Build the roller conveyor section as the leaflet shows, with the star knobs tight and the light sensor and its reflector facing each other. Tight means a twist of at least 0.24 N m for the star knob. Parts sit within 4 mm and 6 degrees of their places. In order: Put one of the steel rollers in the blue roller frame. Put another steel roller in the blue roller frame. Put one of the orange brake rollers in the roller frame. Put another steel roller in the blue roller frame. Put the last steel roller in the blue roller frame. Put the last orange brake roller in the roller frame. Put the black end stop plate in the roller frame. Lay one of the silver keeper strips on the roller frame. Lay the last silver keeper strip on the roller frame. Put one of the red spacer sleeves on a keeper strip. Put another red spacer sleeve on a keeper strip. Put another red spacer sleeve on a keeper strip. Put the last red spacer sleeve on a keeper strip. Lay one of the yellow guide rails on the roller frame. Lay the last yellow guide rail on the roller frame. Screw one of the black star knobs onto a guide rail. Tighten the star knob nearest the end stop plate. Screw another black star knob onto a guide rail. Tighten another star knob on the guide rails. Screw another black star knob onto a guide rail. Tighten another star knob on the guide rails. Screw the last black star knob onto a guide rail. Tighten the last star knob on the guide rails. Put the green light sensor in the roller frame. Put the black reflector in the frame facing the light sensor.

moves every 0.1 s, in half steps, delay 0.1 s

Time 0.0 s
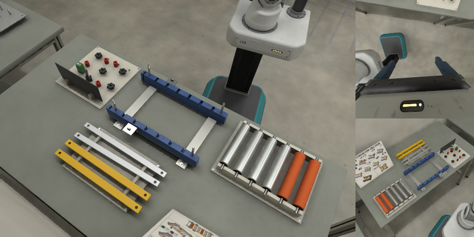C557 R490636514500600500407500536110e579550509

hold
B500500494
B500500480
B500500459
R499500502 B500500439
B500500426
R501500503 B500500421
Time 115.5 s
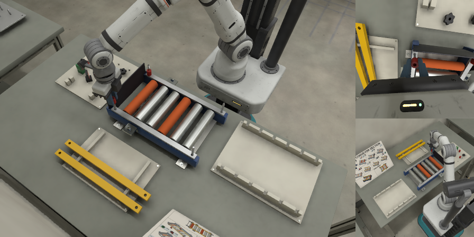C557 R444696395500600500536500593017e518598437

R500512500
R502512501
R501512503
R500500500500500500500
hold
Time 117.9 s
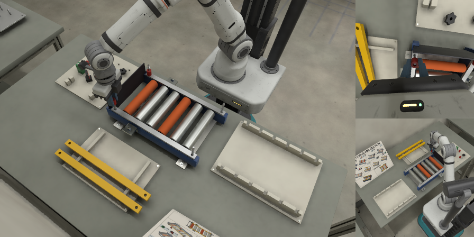C557 R444698395500600500536500593017e517599436

R502506501
R502508501
R500510500
R500512500
R499512502
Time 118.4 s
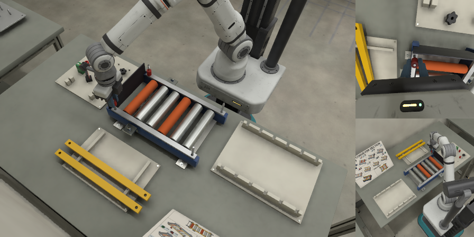C557 R444700395500600500536500593017e517599436

R499512502
R500512500
R500512500
R500512500
R500512500
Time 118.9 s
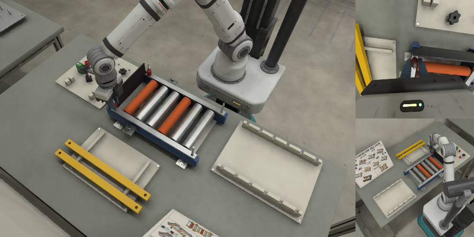C557 R444704395500600500536500593017e516600435

R500512500
R500510500
R500510500
R500512500
R500512500
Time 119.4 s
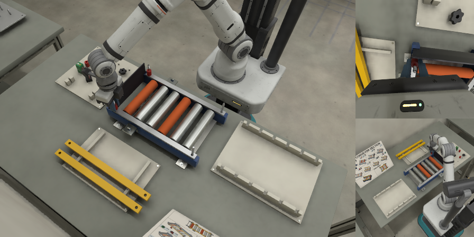C557 R444707395500600500536500593017e515601435

R500508500
hold
hold
R500500500
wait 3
R500500500500500500514
hold
hold
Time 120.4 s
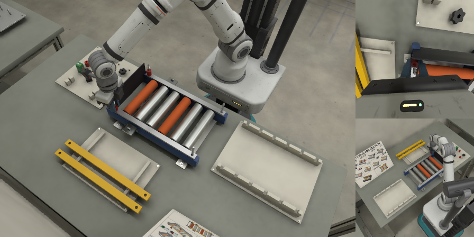C557 R444707395500600500536500593025e514601435

hold
R500498500
R500480500
R502460501
R501444503
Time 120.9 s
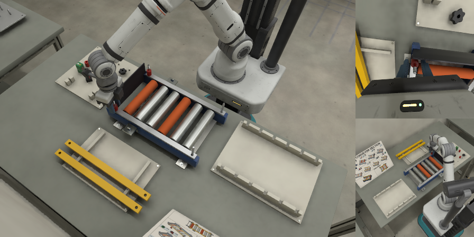C557 R444705395500600500536500593031e516600435

R501438503
R497438509501504498500
R495444522500506500500
R485472552500514500500
R478500581500520500500
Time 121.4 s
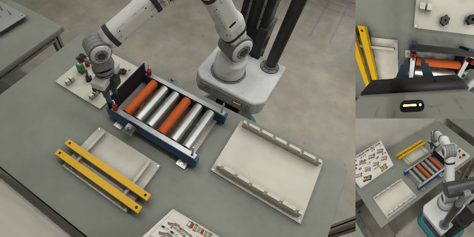C557 R443690399499600500539500592031e520596440

R471526602501526498500
R468540610500528500500
R469548612500530500500
R469548612500530500500
R468546610502528501500
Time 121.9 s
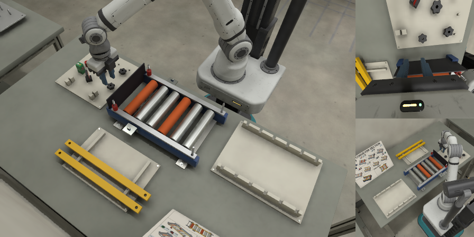C557 R435698426500600500561500579031e514597450

R468546611502528501500
R469548612502530501500
R469546612500530500500
R469530606500526500500
R472510598502524501500
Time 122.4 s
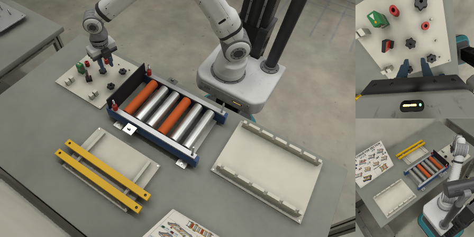C557 R426711456501600499580500561031e505603461

R478498579502520501500
R485498558500516500500
R491500535500510500500
R494500517
R498500506502502501500
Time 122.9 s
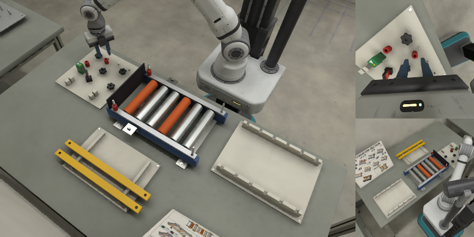C557 R422711472501600499587500548031e502605467

R499500502
hold
hold
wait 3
R500516500
R501534498
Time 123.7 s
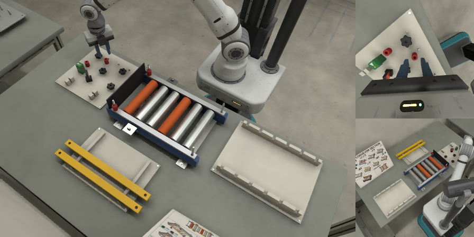C557 R421711472500600500588500548031e501605467

R501544498
R498542499
R500534500
R500524500
R500512500
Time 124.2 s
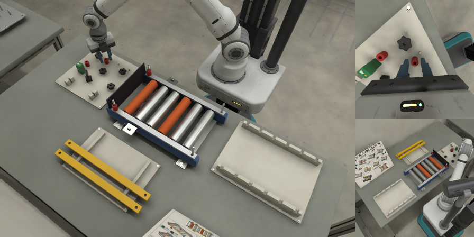C557 R421721472500600500588500548031e498609467

hold
hold
hold
R502498501500498500478
hold
R500500500
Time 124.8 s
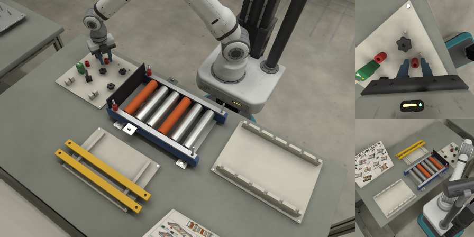C557 R421722472500600500587500548029e497609467

hold
hold
hold
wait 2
R500478500
R503454499
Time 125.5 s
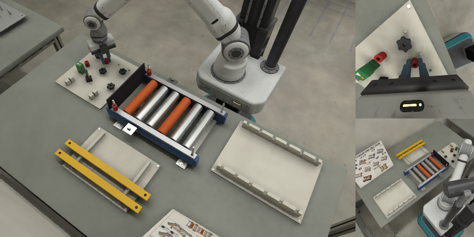C557 R421721472500600500587500549018e498609467

R511436493
R524432485
R554432463
R584432443
R601434430
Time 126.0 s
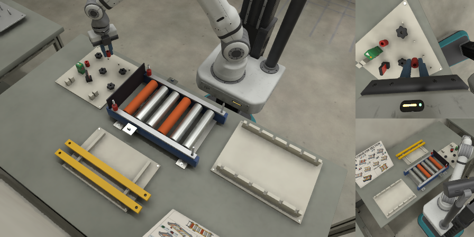C557 R432704465500600500587500549018e513597463

R609438426
R611442425
R613442426
R612446428
R612456428
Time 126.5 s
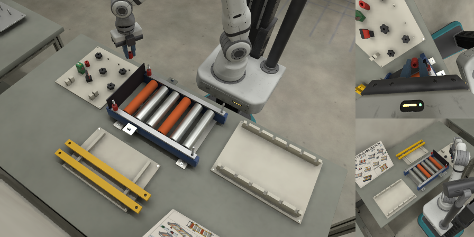C557 R458689448500600501587500549018e537587459

R613476426
R613496426
R612506428
R612508428
R612506428
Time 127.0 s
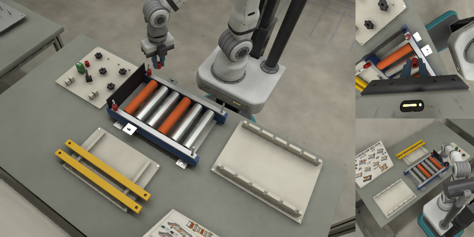C557 R492686427500600501587500549018e565583463

R612506428
R612506428
R612506428
R612506428
R614506430
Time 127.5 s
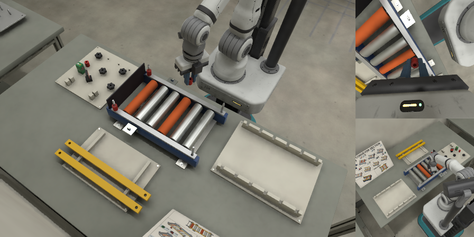C557 R519687410499600501587500549018e572584471

R609506433
R600506438
R582506449
R561506463
R535506478
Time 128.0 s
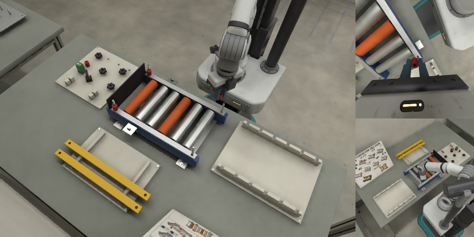C557 R544689395499600501587500549018e568584473

R517506487
R506506494
hold
R500504500
R500502500
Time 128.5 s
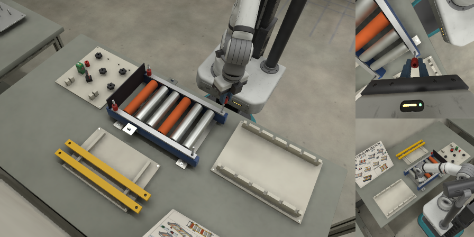C557 R547690393500600500587500549018e566583471

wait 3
R500502500
R499506502500502500500
R499510502
R499512502
R500512500
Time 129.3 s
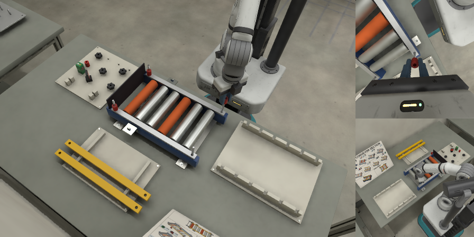C557 R547692393500600500588500548018e566583470

R500512500499500502500
R500512500
R500510500
R500510500
R500512500
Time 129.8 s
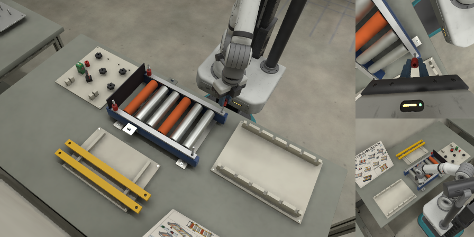C557 R547695393499600500588501548018e566583468

R500512500
R500512500
R500510500
R500510500
R500512500
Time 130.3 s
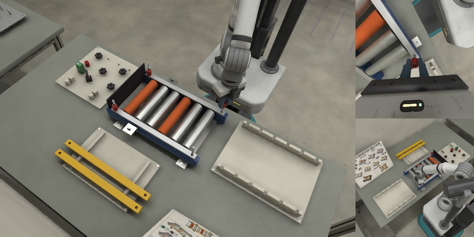C557 R547698393499600500588500548018e565583466

R500512500
R500512500
R500512500
R500512500
R500510500
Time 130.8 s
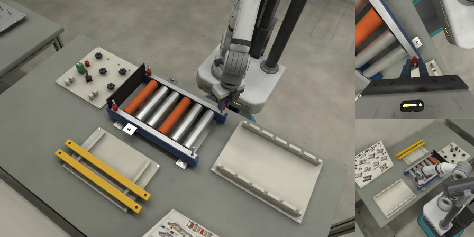C557 R547701393499600500588501548018e564583463

R500510500
R500510500
R500512500
R500512500
R500512500
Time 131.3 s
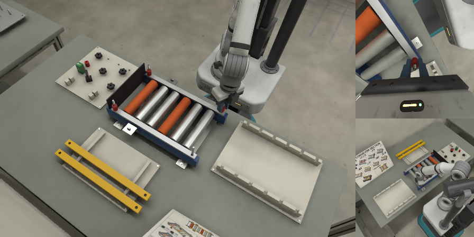C557 R547705394499600500588500548018e564583460

R500510500
R500510500
R500508500
hold
R500502500
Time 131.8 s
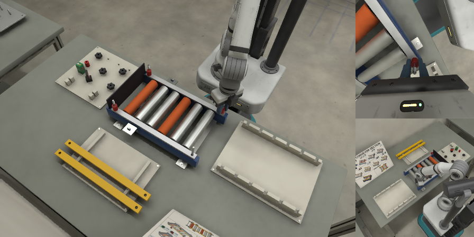C557 R547707393499600500588500548018e563583459

hold
hold
R500500500
hold
hold
hold
R500500500500500500513
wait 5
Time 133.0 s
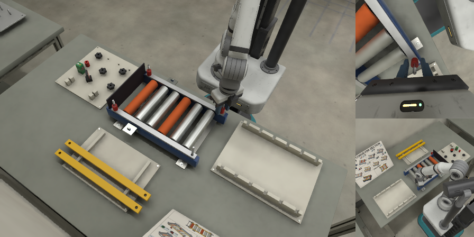C557 R547707393499600500588501548031e563583459

R500492500
R500470500
R500450500
R499438502
R495438503
R487452506
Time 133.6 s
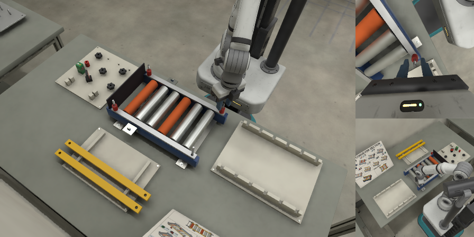C557 R547698393499600500588501548031e565583466

R469470517501502498500
R437484532500504500500
R410492544500506500500
R396496552500508500500
R391496557502508501500
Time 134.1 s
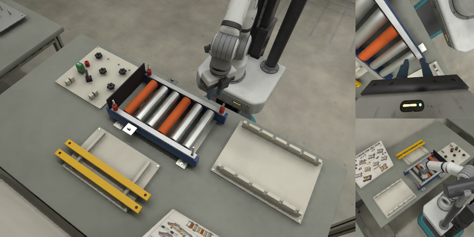C557 R535690400500600499589500546031e569584472

R390496559501508503500
R388496558501508503500
R388496558501508503500
R388498558501506503500
R388496558501506503500
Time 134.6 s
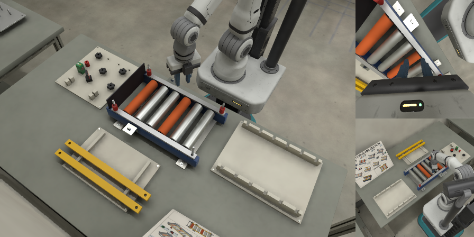C557 R503689416501600499592500538031e566583464

R388496558504508501500
R387496555504508501500
R387496555501508503500
R388496558501508503500
R388502558501506503500
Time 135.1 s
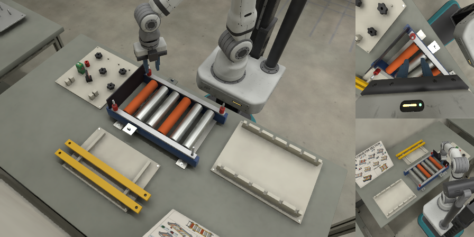C557 R473688430500600499595500531031e549584458

R386516557502506501500
R386530557502508501500
R389540556501508503500
R389546556501508503500
R389548556502508501500
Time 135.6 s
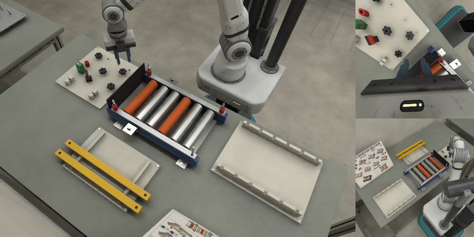C557 R444694445500600500597500525031e523592457

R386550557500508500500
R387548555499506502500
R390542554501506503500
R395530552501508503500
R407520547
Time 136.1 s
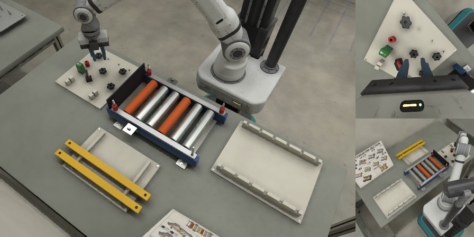C557 R415705460501600500598499519031e497609462

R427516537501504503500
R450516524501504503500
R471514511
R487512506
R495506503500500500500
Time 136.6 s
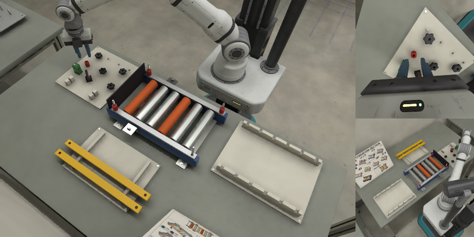C557 R400709467500600500599500515031e488618465

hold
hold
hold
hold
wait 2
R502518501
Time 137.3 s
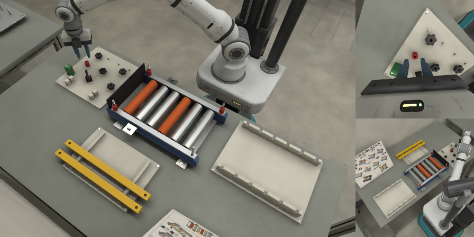C557 R400710467500600500599500515031e488619465

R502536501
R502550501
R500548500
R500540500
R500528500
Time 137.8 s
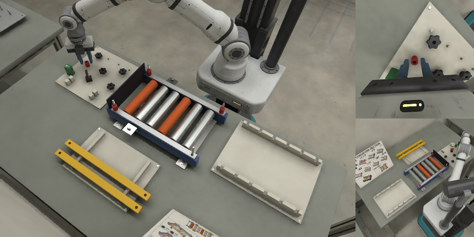C557 R400721467500600500599500515031e485622465

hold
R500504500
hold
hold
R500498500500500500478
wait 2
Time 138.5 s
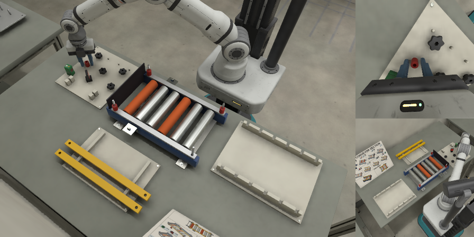C557 R400723467500600500599500515030e484623465

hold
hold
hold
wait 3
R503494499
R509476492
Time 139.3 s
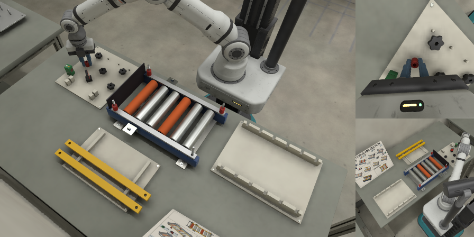C557 R400722467500600500599500515018e484623465

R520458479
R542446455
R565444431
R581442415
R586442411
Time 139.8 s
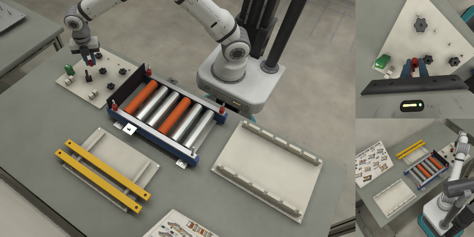C557 R413709454499600501599501515018e497609459

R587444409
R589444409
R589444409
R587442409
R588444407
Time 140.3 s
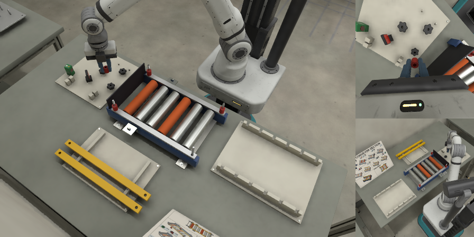C557 R437694430499600501599501515018e519595451

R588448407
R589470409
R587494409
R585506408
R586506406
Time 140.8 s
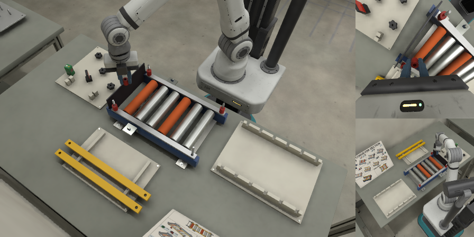C557 R460688406499600501599500515018e534589446

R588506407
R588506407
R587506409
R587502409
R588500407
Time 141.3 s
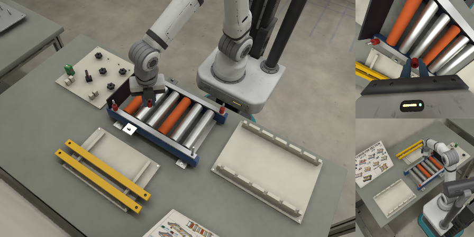C557 R484689382499600501599500515018e543588441

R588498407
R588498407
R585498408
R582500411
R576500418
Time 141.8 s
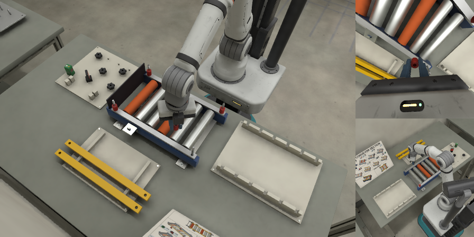C557 R505689361499600501599501515018e547589434

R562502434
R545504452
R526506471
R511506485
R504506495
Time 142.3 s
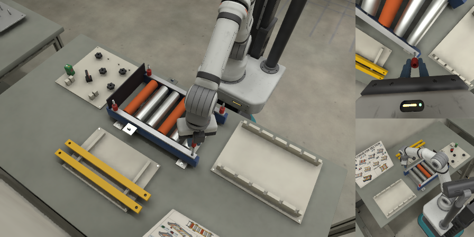C557 R517690348500600501599500515018e549591426

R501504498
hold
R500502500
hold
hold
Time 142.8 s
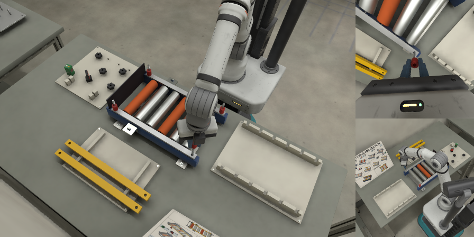C557 R517691347500600500599500515018e549592425

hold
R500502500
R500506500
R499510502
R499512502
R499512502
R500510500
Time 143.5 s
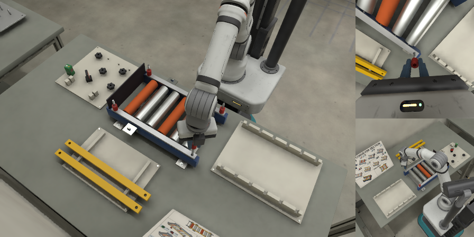C557 R517693347500600500599500515018e549592425

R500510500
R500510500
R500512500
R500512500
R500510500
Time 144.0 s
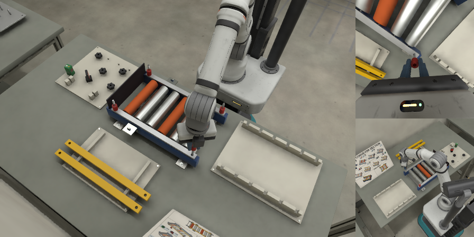C557 R517696347500600501599500515018e548593423

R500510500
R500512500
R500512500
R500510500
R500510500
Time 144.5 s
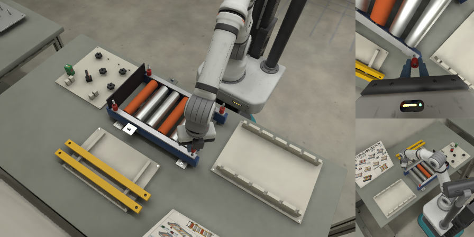C557 R517699347500600500599500515018e548593422

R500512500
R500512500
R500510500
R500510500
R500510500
